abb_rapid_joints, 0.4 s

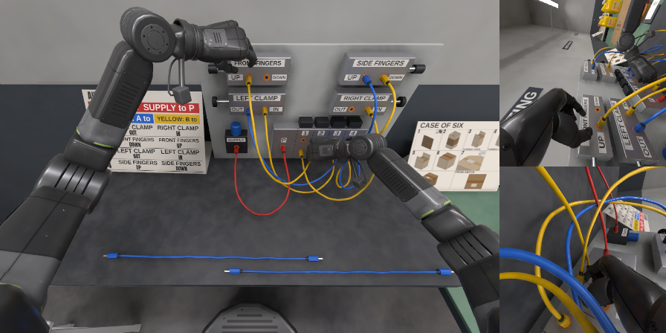R joints 42 40 -42 82 69 -48 -89, 611 -242 83, 72 -14 -68, 3 98 -17, 0, tips 28 42 121, 15 62 126, 7 45 62, -10 43 56, -22 42 51. L joints 68 21 -35 94 66 -63 -47, 587 18 408, 72 -24 -65, 1 94 -34, 13, tips 15 -27 124, 15 -67 125, 6 -43 74, -10 -40 66, -21 -39 59. Torso joints 379. Base. Head 0 48. Camera 72 -1 619, 67 0 -75, 0 -100 0
T_ROB_R: MoveAbsJ [42.2,40.3,-41.7,81.9,68.8,-47.8,-88.9], vmax, fine, tool0;
T_ROB_R: g_MoveTo 0.0;
T_ROB_R: Set_thumb [27.7,42.1,121.4];
T_ROB_R: Set_index [15.1,61.9,126.4];
T_ROB_R: Set_middle [6.9,44.7,62.4];
T_ROB_R: Set_ring [-9.7,43.0,56.0];
T_ROB_R: Set_little [-21.7,42.1,50.9];
T_ROB_L: MoveAbsJ [67.8,21.0,-35.2,93.5,66.2,-62.9,-47.2], vmax, fine, tool0;
T_ROB_L: g_MoveTo 13.3;
T_ROB_L: Set_thumb [15.2,-26.7,124.3];
T_ROB_L: Set_index [15.2,-66.9,125.4];
T_ROB_L: Set_middle [6.5,-43.1,73.6];
T_ROB_L: Set_ring [-10.2,-40.1,65.9];
T_ROB_L: Set_little [-21.2,-39.1,59.3];
Set_torso [378.5];
Set_base [0.0,0.0,0.0];
Set_head [0.0,48.0];

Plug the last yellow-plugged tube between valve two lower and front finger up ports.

T_ROB_R: Set_thumb [23.7,58.3,113.9];
T_ROB_R: Set_index [18.1,42.3,119.4];
T_ROB_R: Set_middle [6.9,44.7,62.5];
T_ROB_R: Set_ring [-10.1,43.4,55.6];
T_ROB_R: Set_little [-21.4,42.1,51.0];
T_ROB_L: MoveAbsJ [65.8,20.3,-36.1,92.9,64.2,-60.5,-48.1], vmax, fine, tool0;
T_ROB_L: g_MoveTo 13.2;
T_ROB_L: Set_thumb [15.5,-26.6,124.3];
T_ROB_L: Set_index [14.9,-66.1,125.4];
T_ROB_L: Set_middle [6.4,-43.3,73.2];
T_ROB_L: Set_ring [-10.3,-40.0,65.8];
T_ROB_L: Set_little [-21.5,-39.3,58.8];
Set_base [0.1,0.0,0.0];
